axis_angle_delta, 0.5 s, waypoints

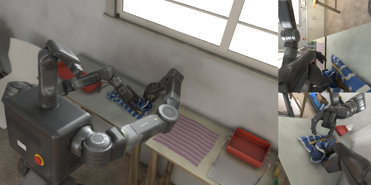R 616 -105 819, 10 4 -99, -43 90 0, 3, tips 15 42 122, 26 59 126, 8 60 127, -10 42 56, -22 41 51. L 520 -61 844, 56 -37 -74, 55 83 0, 56, tips 14 -12 124, 24 -82 125, 6 -82 125, -10 -41 66, -21 -39 60. Base. Camera -319 -608 1757, 65 41 -64, 58 -81 7

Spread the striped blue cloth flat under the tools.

right position: 0.0 0.0 0.0; gripper: 0.0; thumb: 0.5 3.4 -2.0; index: -0.7 -2.3 -1.1; middle: -0.3 -2.4 -1.3; ring: 0.0 0.0 0.0; little: 0.0 0.0 0.0
left position: 0.5 -0.2 -0.2; gripper: 5.6; thumb: 0.0 0.0 0.0; middle: -0.1 0.1 0.0; ring: 0.0 0.0 -0.1; little: 0.0 0.0 0.0
base: 0.0 0.0 0.0
